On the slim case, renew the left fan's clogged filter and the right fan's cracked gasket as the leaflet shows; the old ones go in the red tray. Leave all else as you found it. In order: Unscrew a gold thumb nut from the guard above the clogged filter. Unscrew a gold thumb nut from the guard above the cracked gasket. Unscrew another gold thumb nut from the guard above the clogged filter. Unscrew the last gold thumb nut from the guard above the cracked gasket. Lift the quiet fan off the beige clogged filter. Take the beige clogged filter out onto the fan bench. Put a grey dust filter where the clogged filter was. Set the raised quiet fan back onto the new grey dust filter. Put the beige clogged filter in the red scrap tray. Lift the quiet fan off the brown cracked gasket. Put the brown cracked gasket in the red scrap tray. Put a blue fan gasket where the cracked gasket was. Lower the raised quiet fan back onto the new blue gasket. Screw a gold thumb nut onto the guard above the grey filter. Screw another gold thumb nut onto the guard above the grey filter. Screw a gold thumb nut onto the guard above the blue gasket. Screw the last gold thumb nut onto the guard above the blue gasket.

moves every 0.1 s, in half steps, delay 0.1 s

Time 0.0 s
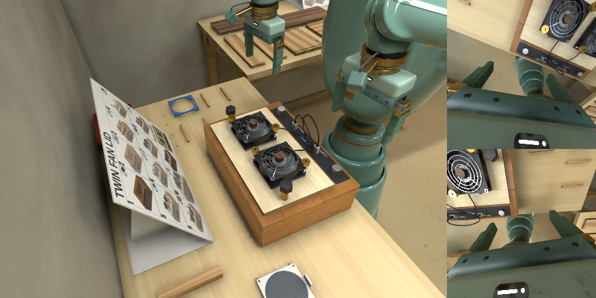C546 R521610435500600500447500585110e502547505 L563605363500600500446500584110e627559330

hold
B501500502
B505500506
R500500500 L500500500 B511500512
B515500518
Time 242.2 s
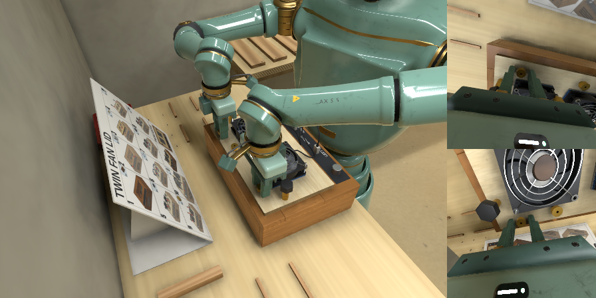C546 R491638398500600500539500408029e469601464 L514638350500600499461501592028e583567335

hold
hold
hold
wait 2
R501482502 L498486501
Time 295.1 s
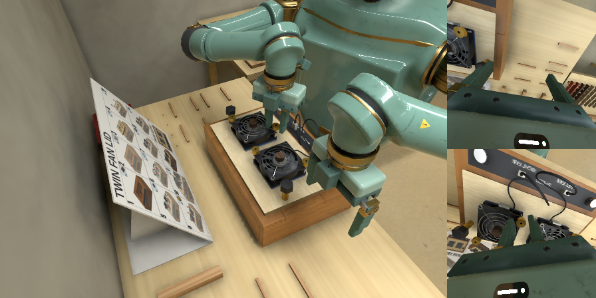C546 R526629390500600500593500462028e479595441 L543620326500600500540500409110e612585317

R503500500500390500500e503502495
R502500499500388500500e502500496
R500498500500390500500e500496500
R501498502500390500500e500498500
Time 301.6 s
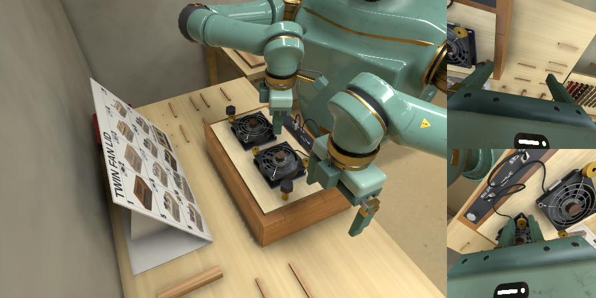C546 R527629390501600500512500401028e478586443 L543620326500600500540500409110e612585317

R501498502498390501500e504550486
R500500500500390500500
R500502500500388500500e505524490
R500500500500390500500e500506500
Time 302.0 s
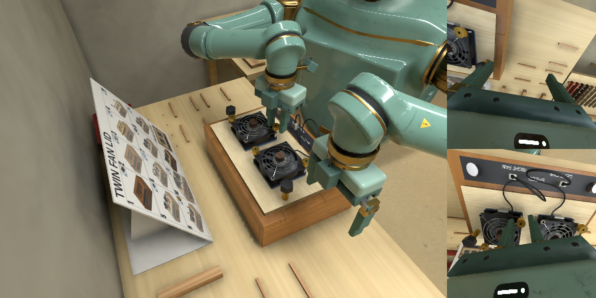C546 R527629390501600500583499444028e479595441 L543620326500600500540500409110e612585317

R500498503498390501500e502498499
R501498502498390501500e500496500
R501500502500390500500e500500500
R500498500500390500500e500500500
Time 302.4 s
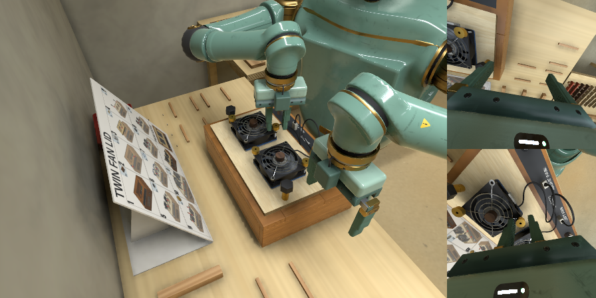C546 R527629390500600500597500524028e479595441 L543620326500600500540500409110e612585317

R500498500500390500500e502502499
R501498502500414500500e500498500
R501500502500460500500
R501500502500490500500
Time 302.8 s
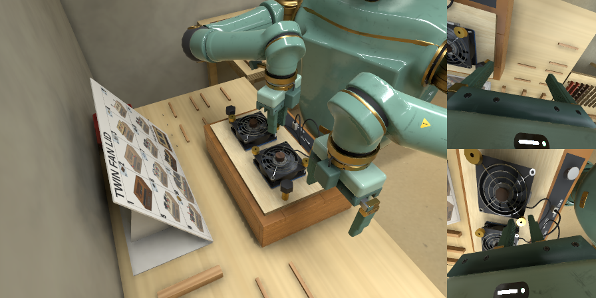C546 R527629390500600500559500581028e479595441 L543620326500600500540500409110e612585317

hold
hold
R500500500500502500472
hold
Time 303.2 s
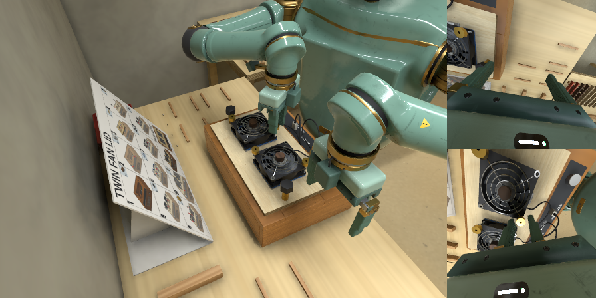C546 R527629390500600500558500582022e479595440 L543620326500600500540500409110e612585317

R501500502500500500500
hold
R501500502500524500500
R501500502500570500500
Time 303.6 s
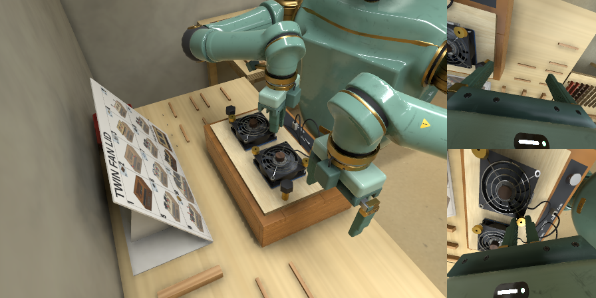C546 R527629390500600500563500577017e479594441 L543620326500600500540500409110e612585317

R501500502500602500500
R501500502500612500500
R501500502500612500500
R503502503500612500500
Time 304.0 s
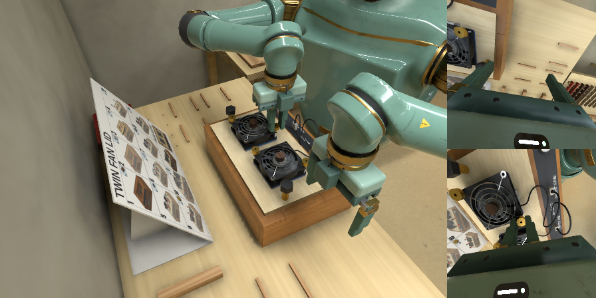C546 R526629390500600499600500509017e478583443 L543620326500600500540500409110e612585317

R503502503502612499500
R503502503502612499500
R505502503502612499500
R505502503502612499500
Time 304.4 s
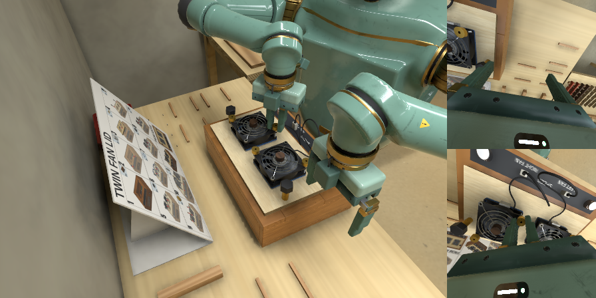C546 R526629390500600499573500431017e480572446 L543620326500600500540500409110e612585317

R505502503502612499500
R507502502502612499500
R507502502502612499500
R506502500502614499500
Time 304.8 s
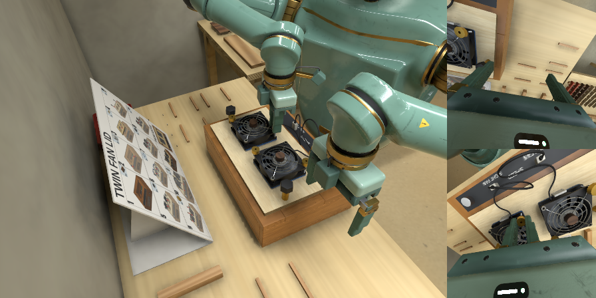C546 R526629390499600500497500400017e484561448 L543620326500600500540500409110e612585317

R507502499500612500500
R507502499500612500500
R507502499499614498500
R506502498499612498500
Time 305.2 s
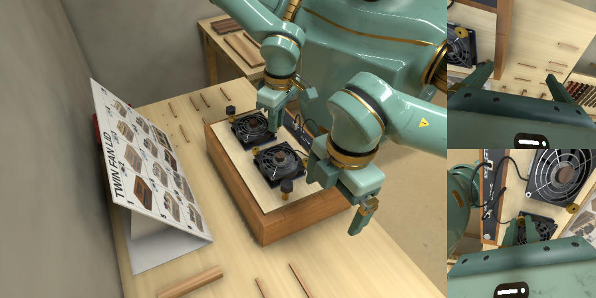C546 R526629391499600500423500437017e490551449 L543620326500600500540500409110e612585317

R506500498499612498500
R506502495500612500500e526472499
R505502496500612500500e513490497
R503502495497612500500e502500499
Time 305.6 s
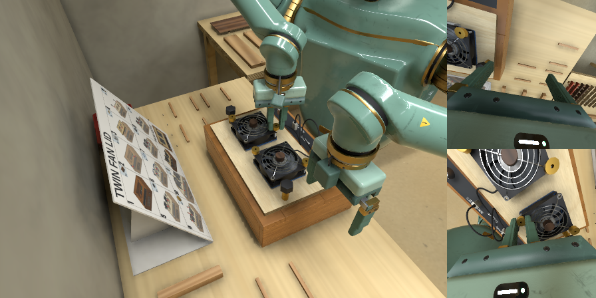C546 R526629391500600501401500516017e496545449 L543620326500600500540500409110e612585317

R503502495497612500500e497502500
R502502496497614500500e496504498
R502502496497612500500e499502498
R502500496498612501500e500500500
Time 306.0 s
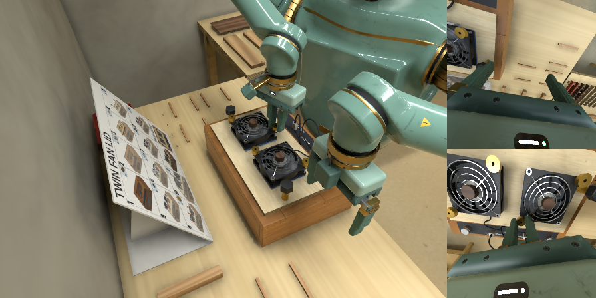C546 R527629391500600501446499584017e496545449 L543620326500600500540500409110e613585317

R502500496500586500500e502500499
R500500497499542498500
R500500497497512500500
hold
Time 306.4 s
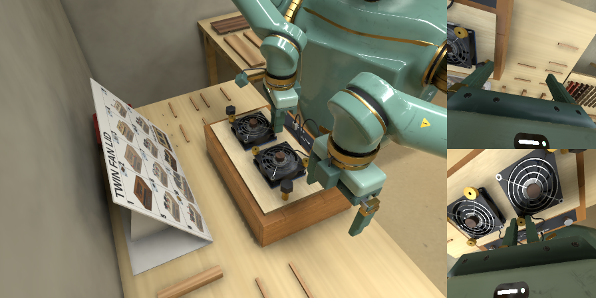C546 R527629391500600501483499599017e496545449 L543620326500600500540500409110e612585317

hold
R500500497498500501515
R500500497500500500511
hold
R501500502
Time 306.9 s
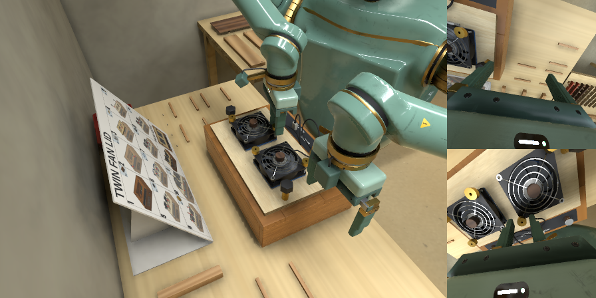C546 R527629390500600501483499599028e496545448 L543620326500600500540500409110e613585317

R501500502498474501500
R501500502498430501500
R501500502500400500500
R500500500500392500500
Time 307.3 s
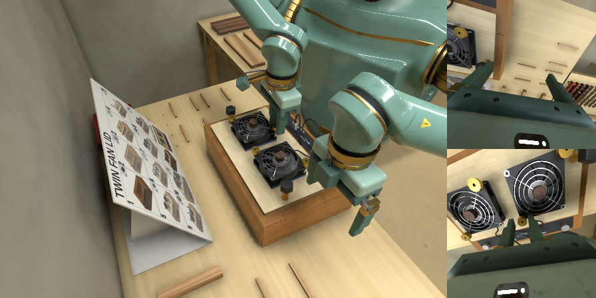C546 R527630390500600500450500587028e491550448 L543620326500600500540500409110e613585317

R500500500500390500500
R501498502500388500500
R501498502500390500500
R501500502500390500500
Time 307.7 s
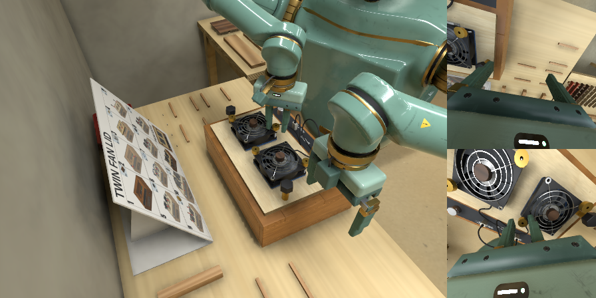C546 R527629390500600500402500520028e484561447 L543620326500600500540500409110e612585317

R500500500500390500500
R501500502500390500500
R501500502500390500500
R500500503501390502500
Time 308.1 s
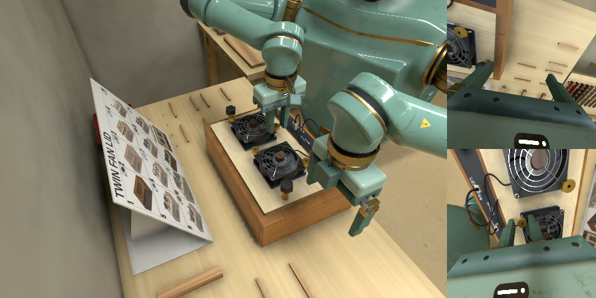C546 R527629390500600500420500440028e480572446 L543620326500600500540500409110e612585317

R501498502500390500500
R501500502500388500500e492554488
R500500500498390501500
R500500500498390501500
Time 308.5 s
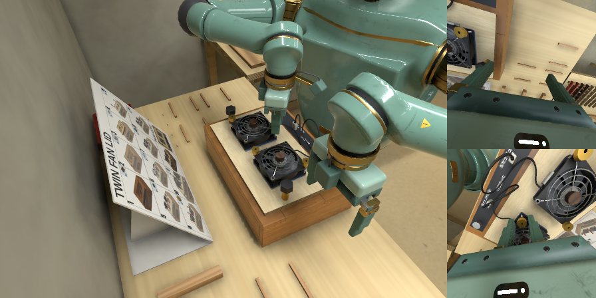C546 R527629390500600500492500400028e478583444 L543620326500600500540500409110e613585317

R501502502500390500500e501552486
R501502502500390500500
R500500500500392500500
R501498502498390501500e505528490
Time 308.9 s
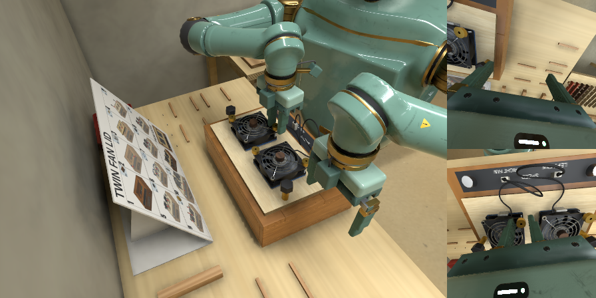C546 R527629390501600500569499428028e478594441 L543620326500600500540500409110e612585317

R503500500498390501500e503510495
R501500502500390500500e502502499
R500500500500392500500e502500499
R500500500500392500500e502502499
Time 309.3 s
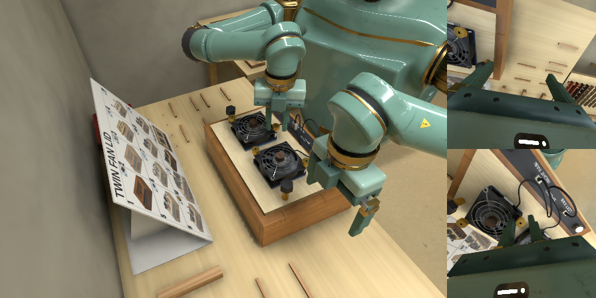C546 R527629390500600500600500504028e479595441 L543620326500600500540500409110e612585317

R503500500500390500500e502500499
R503498500500388500500e500496500
R501498502500416500500e498492501
R501498502500460500500
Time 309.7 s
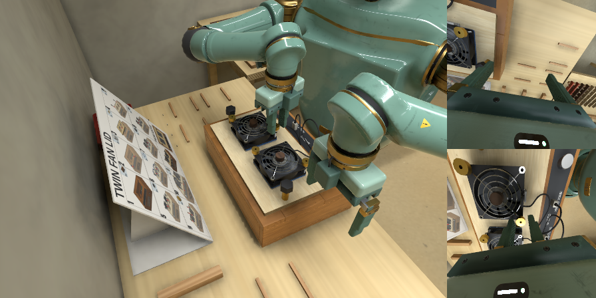C546 R527629390500600500566500575028e479594440 L543620326500600500540500409110e612585317

hold
R500498500500498500500
hold
R501500502
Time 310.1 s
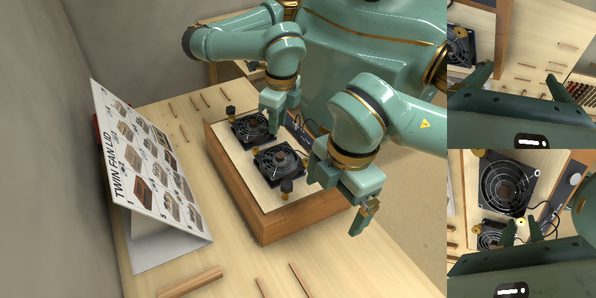C546 R527629390500600500557500582028e479594440 L543620326500600500540500409110e612585317

R501500502500502500472
hold
hold
hold
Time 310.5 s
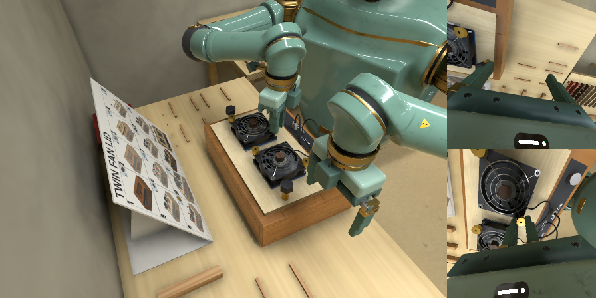C546 R527629390500600500558500581017e479594440 L543620326500600500540500409110e612585317

R501498502500524500500
R501498502500570500500
R501498502500600500500
R503498503500610500500
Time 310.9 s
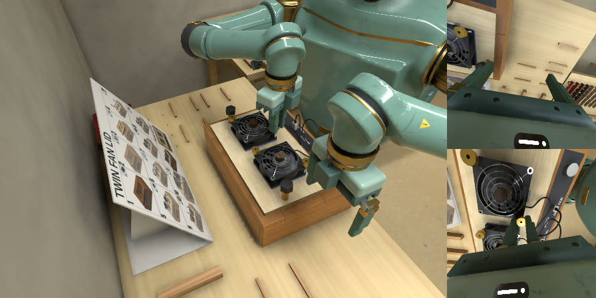C546 R527629390501600500582500557017e478589442 L543620326500600500540500409110e612585317

R501500504500612500500
R502500506500612500500
R504500505501612502500
R504500505503614500500
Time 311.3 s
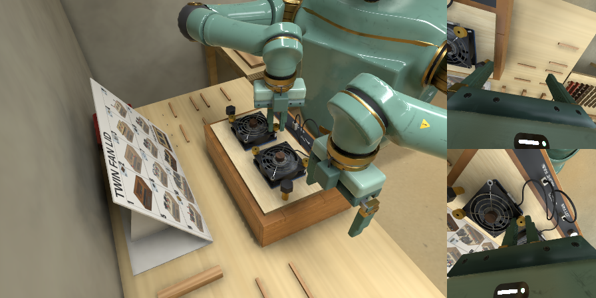C546 R526630390500600499597500477017e479577445 L543620326500600500540500409110e612585317

R505502503502610499500
R507502505502610499500
R508502503502612499500
R508500503502612499500
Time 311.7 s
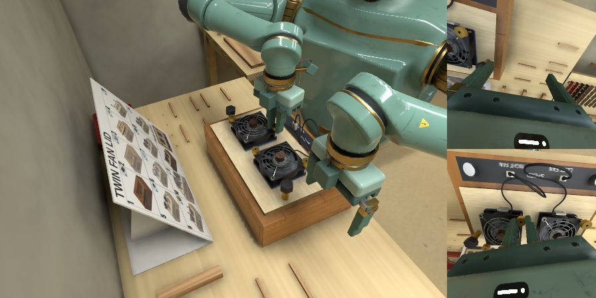C546 R526630390499600499547500412017e482566447 L543620326500600500540500409110e612585317

R510500502502612499500
R508500501500612497500
R510500499500612497500
R510500499500610500500
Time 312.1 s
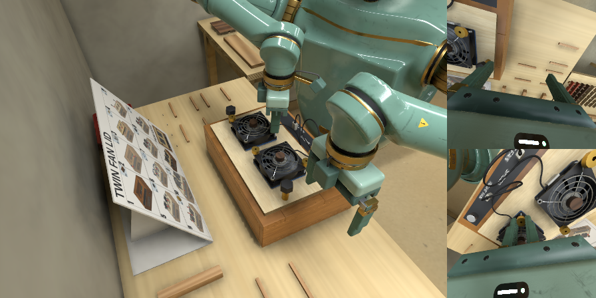C546 R526630391499600500465500406017e487556448 L543620326500600500540500409110e612585317

R509500498500610500500
R509498498499612498500
R509498495499612498500
R508498493499612498500e526474499
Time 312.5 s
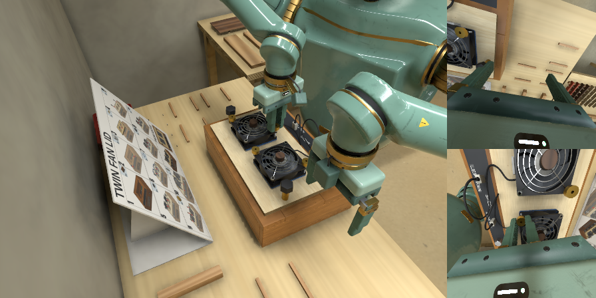C546 R526630391499600501407500463017e495546449 L543620326500600500540500409110e612585317

R506498495499614498500e507494499
R506500495497612500500e497502500
R506500495497610500500e500500500
R505500496497612500500e502500499
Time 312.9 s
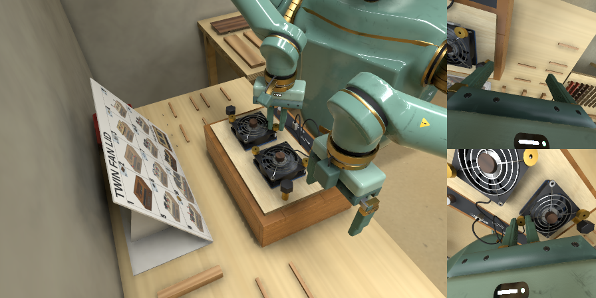C546 R527630391500600501411499546017e496545449 L543620326500600500540500409110e612585317

R505500496499612498500e499502498
R503500497499612498500e502500499
R502500496500586500500e504496499
R502500499500542500500
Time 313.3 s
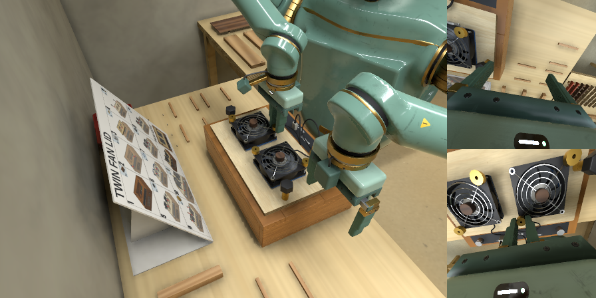C546 R527630391500600501473499596017e497544449 L543620326500600500540500409110e613585317

hold
R502500499
hold
R502500499498500501514
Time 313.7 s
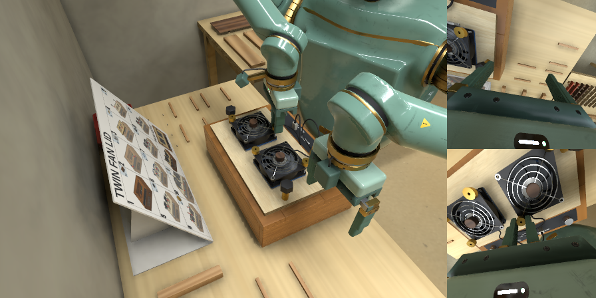C546 R527630391500600501483499599017e497544449 L543620326500600500540500409110e612585317

R502500499498500501511
hold
hold
R500500503500474500500
